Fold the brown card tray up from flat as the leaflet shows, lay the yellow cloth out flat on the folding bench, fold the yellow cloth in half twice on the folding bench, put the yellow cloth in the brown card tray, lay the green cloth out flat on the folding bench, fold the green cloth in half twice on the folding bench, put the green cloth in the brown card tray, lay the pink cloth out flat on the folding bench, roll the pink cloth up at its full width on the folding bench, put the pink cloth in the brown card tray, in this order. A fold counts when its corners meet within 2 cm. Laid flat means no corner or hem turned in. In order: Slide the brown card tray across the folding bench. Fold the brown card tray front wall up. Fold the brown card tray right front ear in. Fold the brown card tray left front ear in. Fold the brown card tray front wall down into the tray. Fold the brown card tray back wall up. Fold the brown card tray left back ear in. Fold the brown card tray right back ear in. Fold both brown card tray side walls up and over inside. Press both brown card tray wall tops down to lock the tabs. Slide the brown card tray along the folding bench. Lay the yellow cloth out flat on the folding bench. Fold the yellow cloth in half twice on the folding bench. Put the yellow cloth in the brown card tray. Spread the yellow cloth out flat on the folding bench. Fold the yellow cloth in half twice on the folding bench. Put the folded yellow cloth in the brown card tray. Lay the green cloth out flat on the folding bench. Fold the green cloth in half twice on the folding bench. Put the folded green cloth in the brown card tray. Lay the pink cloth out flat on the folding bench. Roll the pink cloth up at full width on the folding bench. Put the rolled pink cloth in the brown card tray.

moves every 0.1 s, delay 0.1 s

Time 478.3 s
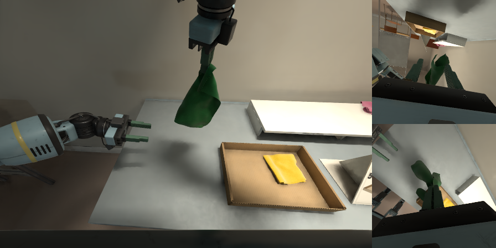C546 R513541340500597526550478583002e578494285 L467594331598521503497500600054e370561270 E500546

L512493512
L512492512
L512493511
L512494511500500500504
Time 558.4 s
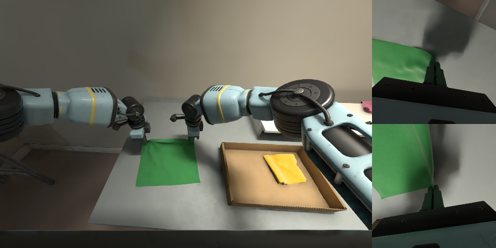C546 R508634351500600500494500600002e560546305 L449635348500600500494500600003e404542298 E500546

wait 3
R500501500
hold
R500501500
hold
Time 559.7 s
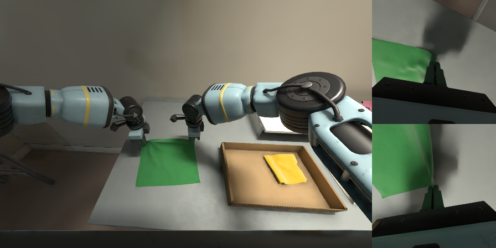C546 R508632348500600504494496600002e563541305 L449632345500600504494496600003e401539296 E500546

R501492484504500500500e512486498 L501493483505500500500
R500493483505500500500e513490498 L502493483505500500500
R500494482506500501500 L502494481505500500500e486498491
R500498480505500500500 L501498479505500500500e484506491
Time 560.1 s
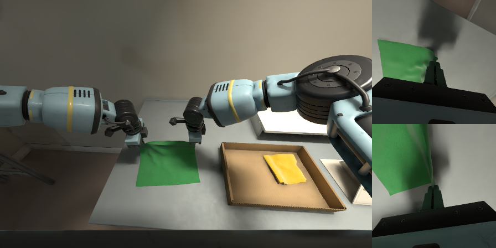C546 R508628342500599512494488599002e568534304 L450628339500599512494488599003e395535293 E500546

R500499481505500500500e506494499 L501501480506500500500e487505492
R500505480505500500500e508503500 L502505480506500500500
R501505481506500500500e505501500 L502506481505500500500
R502506480506500500500 L501507480505500500500
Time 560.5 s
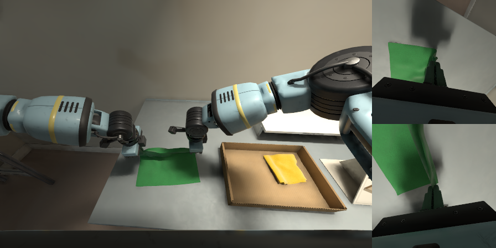C546 R509627333500598521494479598002e571532303 L451628329500598521494479598003e389537289 E500546

R502509482505500500500 L501509482505500500500
R501512485504500500500 L501511484505500500500e495514497
R501514486504500500500e500512501 L501514486504500500500e493521496
R501512487504500500500e505518502 L501514488504500500500
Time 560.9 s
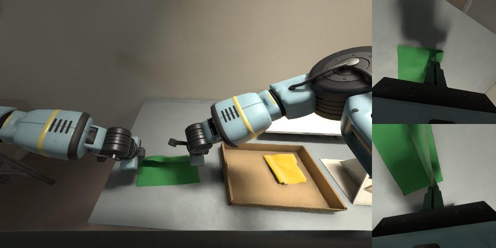C546 R509631325500596528494472596002e571532303 L451632321500596529494471596003e386541288 E500546

R501511490503500500500e503516502 L500513491503500500500
R501510494502500500500 L500510493502500500500
R500510496 L500508495
R500510496501500499500 L500508496501500500500
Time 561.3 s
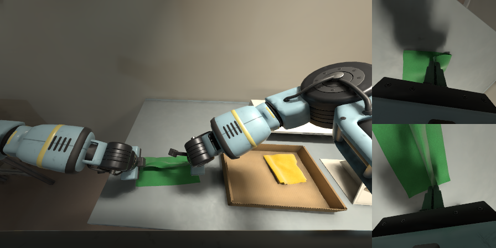C546 R509636321500594533494467594002e572538304 L451637317500594533494467594003e385547287 E500546

R500510496 L500508496
R500509496501500500500 L500508496
L500505498
hold
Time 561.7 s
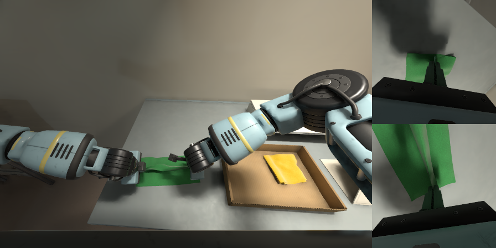C546 R509640319500594534494466594002e570542304 L451640315500594534494466594003e385550287 E500546

R500500500
hold
R500500500499500500514 L500500499500500500515
R500501498498500500508 L500500497498500500508
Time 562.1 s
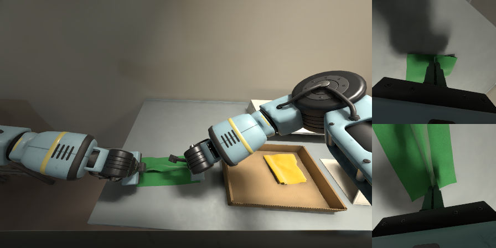C546 R509641319500594534494466594003e570542304 L451641315500594534494466594003e385550287 E500546

R500501495496500500510 L501500495496500500518
R500500494495500500500 L501500495495500500500
R501500495495500500517 L501501495495500500518
R501501495495500500500 L500501495495500500500
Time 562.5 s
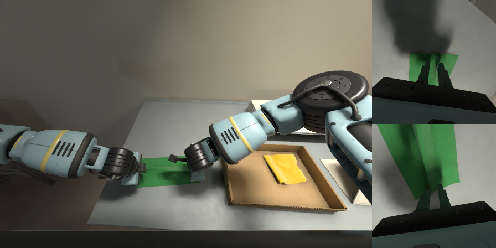C546 R509641317500596528494472596027e571542304 L452641313500596528494472596027e386550287 E500546

R501501495495500500510 L500501494495500500510
R501501495495500500500 L500501494495500500500
R500501494495500500510 L501501494495500500510
R500501494495500500500 L501501495495500500500
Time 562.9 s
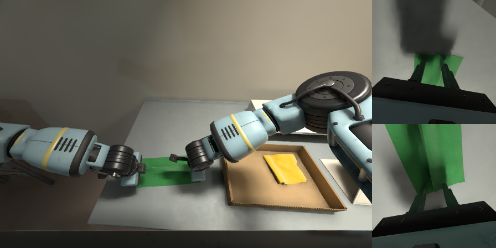C546 R510641314500598521494479598047e572542304 L452641310500598521494479598047e386549287 E500546

R501501494494500500510 L500501495495500500511e503496502
R501501495494500500500 L500501494495500500500
R500501495495500500511 L501501494495500500510
R500501494495500500500 L501501494494500500500
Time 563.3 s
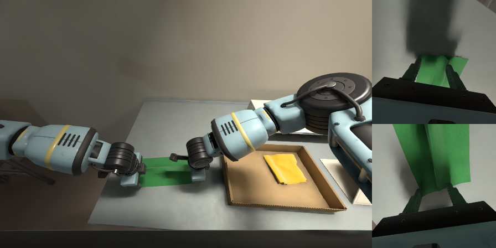C546 R510642312500599513494487599068e573543304 L452642308500599513494487599069e387548288 E500546

R500500494495500500510 L500500494494500500510
R500500494495500500500 L500500495495500500500
R500500494495500500500e501499500 L501500495496500500500
Re500498500 L501500497497500500500
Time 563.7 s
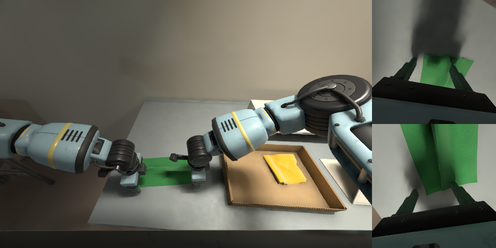C546 R510642309500600505494495600082e574544304 L452642306500600505494495600082e387548288 E500546

L500501499
hold
hold
hold
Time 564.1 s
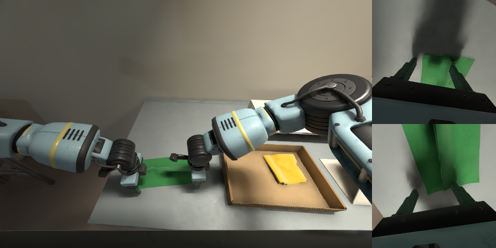C546 R510642309500600503494497600082e574543304 L452642305500600503494497600082e388548289 E500546

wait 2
R500501499498500500500 L500500499499500500500
R501501498497500500500 L500501497497500500500
R501501497497500500500 L500502497496500500500
R500501497497500500500 L500502497497500500500
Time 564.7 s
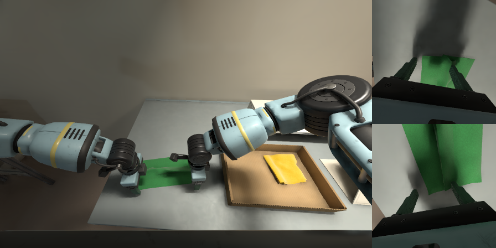C546 R510642308500600501494499600082e574544304 L452643304500600500494500600082e388548289 E500546

R500501496498500500500 L500501496498500500500
R501501495 L500500494
R501501494499500500500 L500500494
R500501495 L500500495
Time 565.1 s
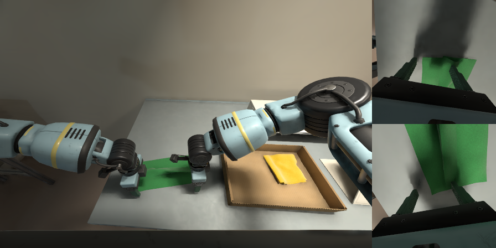C546 R510643306500600498494502600082e574545304 L452643302500600498494502600082e388549289 E500546

R500500495 L501500495499500500500
R500500494 L501500495
R501500495 L501500494
R501500495499500500500 L501500494
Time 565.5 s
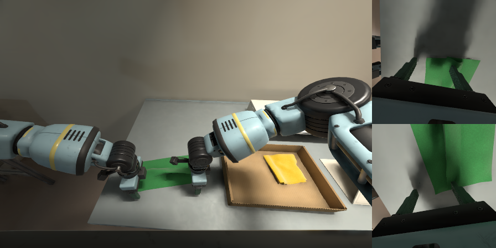C546 R510643304500600497494503600082e574545304 L453643300500600497494503600082e388549288 E500546

R501500494 L501500495499500500500
R500501494 L500500495
hold
hold
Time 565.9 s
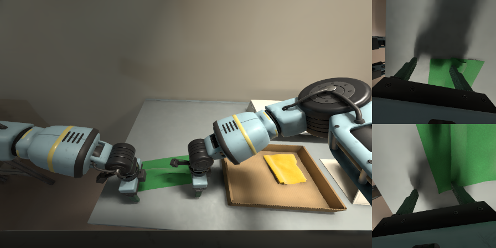C546 R511643302500600497494503600082e575545304 L453643298500600496494504600082e387549288 E500546

hold
R500496500500500500494 L501496501500500500494
R500492501500500500488 L501492501500500500488
R499490502 L501491501e500492500
R498492504500500500492 L501493502500500500492e501492501
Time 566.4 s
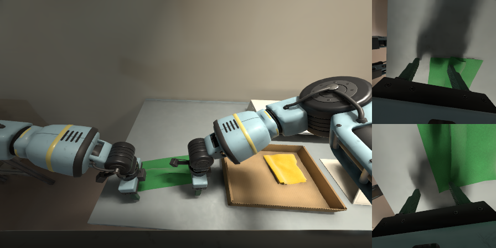C546 R511641302500600497494503600070e575544304 L453641298500600496494504600070e387548288 E500546

R496495510500499500500 L502495510500499500500
R494499516500498500493e494499501 L503498517500497500492
R493500520500497500500e493500501 L504500521500497500500
R494501520500497500492e494503501 L505501521500498500492
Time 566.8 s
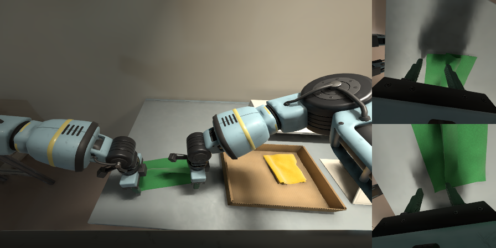C546 R509639306500600497493503600055e574543304 L454639302500600496492504600054e388546289 E500546

R494501520500497500500e494504500 L505501521501497500500
R494501520501497500493e494504500 L505501521501497500492
R493500521501497501500e493504501 L505501521500497500500
R494503518 L503503519500497500500
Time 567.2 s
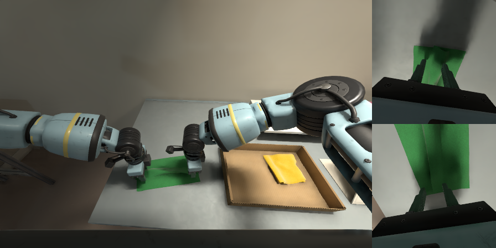C546 R506640316500600497488503599040e571545305 L456640312500600497488503599038e392547292 E500546

R496504512500499500500 L502504512
R499508504 L501507503
R500510500 L500510500
R500509500 L499510500
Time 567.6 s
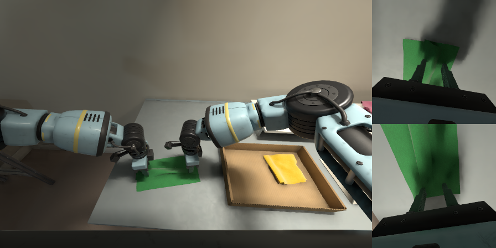C546 R504642320500600497486503599040e569547305 L457642317500600497486503599038e395548293 E500546

R500507500 L499507500
R500505500 L500504500
R500503500 L500503500
R500503500 L500503500
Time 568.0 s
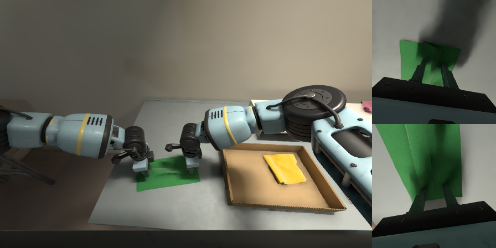C546 R504645320500600497486503599040e568549305 L457645317500600497485503599038e395550294 E500546

hold
hold
hold
R500503499500499500505 L500503499499500500505
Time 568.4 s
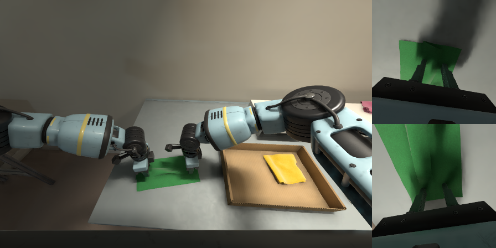C546 R504645321500600497486503599040e568550305 L457645317500600498485502599038e395550294 E500546

R500503499500499500506 L500504499499500500506
R501503499 L500504499
R501503498499500500504 L500504498500500500504
L500504497
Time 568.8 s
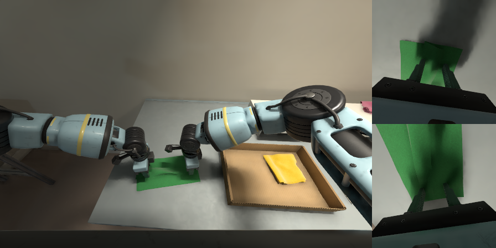C546 R504645320500600498485502599049e568549305 L457645317500600498485502599047e395551294 E500546

R501503498500500500504 L500504497499500500504
R501503497 L501504496
R501503497499500500504 L500504497499500500504
R501503497 L500504496
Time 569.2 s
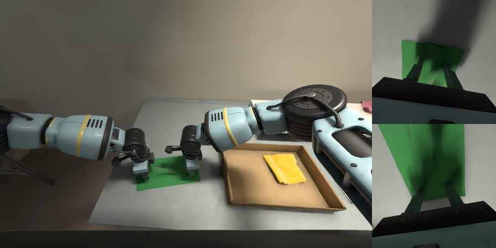C546 R505645319500600499485501599058e568549305 L457645316500600499485501599056e395550294 E500546

R501503497499500500504 L500504496499500500504
R501503496
R501503497499501500503 L500504497499500500504
R501503496 L500503496
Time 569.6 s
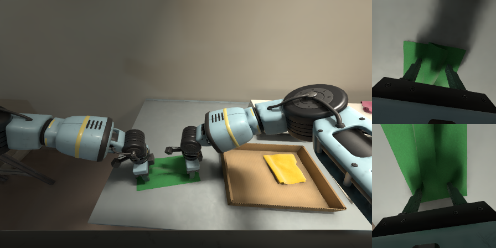C546 R505645318500600499485501599065e569549305 L457645315500600500485500599064e395550294 E500546

R501503497499500500500 L500503496
hold
hold
R501503498499500500500
hold
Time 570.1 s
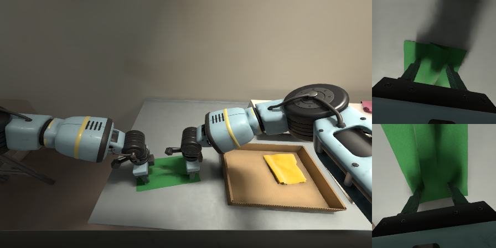C546 R505645318500600500485500599066e569549305 L458645314500600500485500599064e395550293 E500546

hold
R501501498500500500500 L500502498500500500500
R501500499501500500500 L500501498
R501499499501500499500 L500500499501500500500
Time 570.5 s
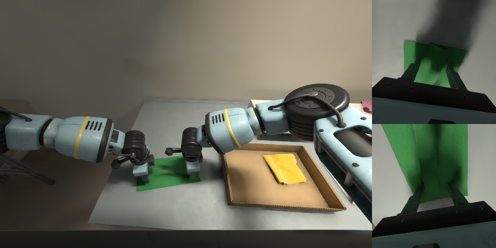C546 R505645317499600500485499599066e569548305 L458645314500600501485499599064e395550293 E500546

R501498499501500499493 L500499499502500500494
R500499499501500500494
R500500499501500500488 L500500499500500500495
L500501499500500500500
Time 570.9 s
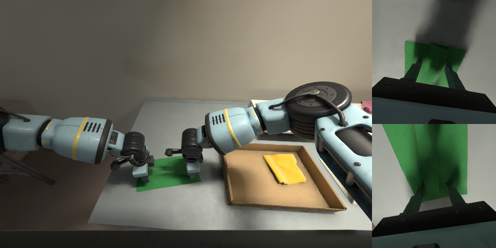C546 R505644317500600502485498599059e569547305 L458645314500600502485498599058e394550293 E500546

R500500499500500500492 L500500499500500500495
hold
R500501499500500500494 L500500499501500500494
R500501498
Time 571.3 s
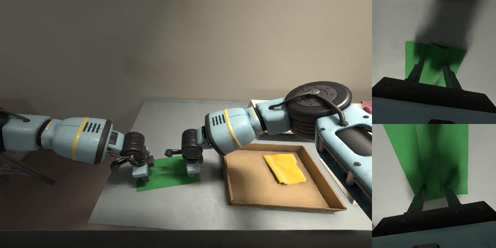C546 R505644317500600503485497599046e569547305 L458645313500600502485498599048e394550293 E500546

R501500497500500500496e499496500 L500501499500500500496
R501500498
R500500498500500500496 L500500498500500500497
R500501498 L501500497
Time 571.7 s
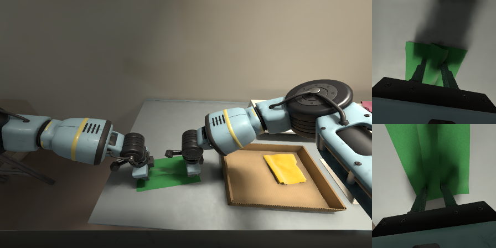C546 R505644316500600503485497599036e569546305 L458645313500600503485497599038e394550293 E500546

R501501498500500500497 L500500498500500500496
R501501498 L500501498
R500500498500500500496 L500501498500500500496
R500500498 L500501498
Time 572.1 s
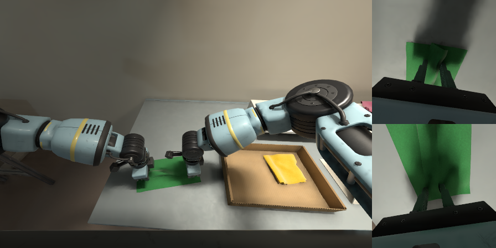C546 R506645315500600503485497599029e569546305 L458645312500600503485497599031e394550293 E500546

R500500498500500500496 L500500498500500500497
R500500498 L500500497
hold
R500500499 L500501499
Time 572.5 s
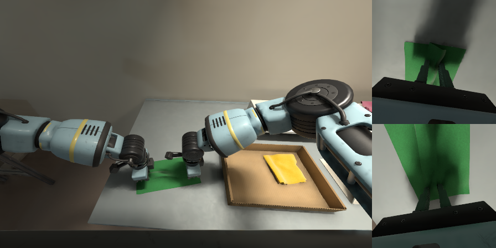C546 R506645314500600503485497599021e569546305 L458645311500600503485497599024e394550293 E500546

hold
R500500500
hold
R500500500500500500497 L501500500500500500496
L501500499
